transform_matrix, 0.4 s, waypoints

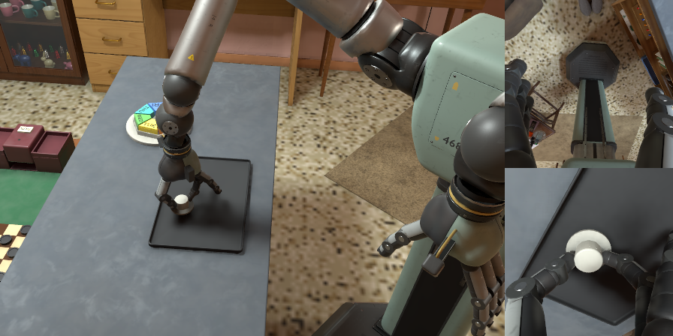R 403 -508 39, 1 0 -100, -99 14 -1, 26, tips 0 -23 144, 23 89 140, 0 20 146, -23 87 141. L 406 63 315, 0 0 -100, 0 -100 0, 126, tips 0 76 145, 23 -74 147, 0 -74 147, -23 -74 147. Base. Camera 852 140 836, -54 -51 -67, -71 70 4
right matrix: -0.143 -0.990 0.007 0.403 -0.990 0.143 0.004 -0.508 -0.005 -0.006 -1.000 0.039; gripper: 0.026; thumb: 0.000 -0.023 0.144; index: 0.023 0.089 0.140; middle: 0.000 0.020 0.146; ring: -0.023 0.087 0.141
left matrix: 1.000 0.001 -0.003 0.406 0.001 -1.000 0.002 0.063 -0.003 -0.002 -1.000 0.315; gripper: 0.126; thumb: 0.000 0.076 0.145; index: 0.023 -0.074 0.147; middle: 0.000 -0.074 0.147; ring: -0.023 -0.074 0.147
base: 0.000 0.000 0.000

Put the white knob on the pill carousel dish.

right matrix: -0.059 -0.998 0.002 0.386 -0.998 0.059 -0.003 -0.539 0.002 -0.003 -1.000 0.089; gripper: 0.011; thumb: 0.000 -0.011 0.140; middle: 0.000 0.003 0.139; ring: -0.023 0.079 0.144
left matrix: 1.000 0.001 -0.001 0.406 0.001 -1.000 0.001 0.063 -0.001 -0.001 -1.000 0.315
